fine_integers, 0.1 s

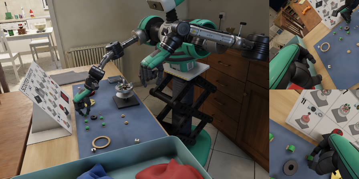R 672 7 33, -6 2 -100, 94 -33 -6, 3, tips 15 32 124, 16 57 125, 6 44 74, -10 41 66, -21 39 59. L 489 343 258, 0 0 -100, -94 34 0, 20, tips 15 -22 124, 15 -71 125, 6 -43 74, -10 -40 66, -21 -39 60. Base. Camera 913 922 572, -47 -78 -43, -84 54 -6
67158,701,3258,-25233,-17861,514,307,1491,3245,12433,1588,5742,12524,641,4363,7366,-1028,4063,6560,-2135,3915,5936,48935,34298,25841,17991,-25725,35,2015,1480,-2216,12408,1488,-7145,12523,603,-4317,7425,-965,-4016,6607,-2148,-3886,5989,0,0,0

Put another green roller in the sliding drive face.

66791,687,4552,-25042,-18135,524,0,1589,4308,12143,1686,4901,12221,639,4352,7116,-1028,4061,6273,-2065,3875,5685,48927,34295,25851,17992,-25727,35,2001,1466,-2203,12408,1463,-7102,12519,595,-4340,7461,-975,-4078,6555,-2131,-3886,5995,6,-2,0
